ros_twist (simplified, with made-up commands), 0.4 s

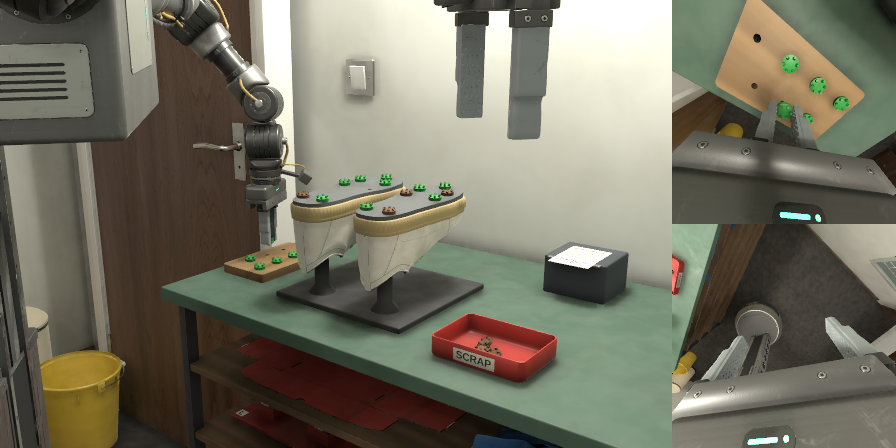R 437 -408 440, 0 0 -100, 0 -100 0, 110. L 300 597 60, 0 -1 -100, -44 -90 0, 21. Camera 245 -949 508, 13 96 -26, 99 -13 -2

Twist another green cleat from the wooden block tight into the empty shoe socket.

right_twist: {linear: {x: 0.000, y: 0.000, z: 0.000}, angular: {x: 0.00, y: 0.00, z: 0.00}}
right_gripper: {position: 0.110}
left_twist: {linear: {x: 0.081, y: -0.080, z: 0.191}, angular: {x: 0.00, y: 0.01, z: 0.02}}
left_gripper: {position: 0.000}
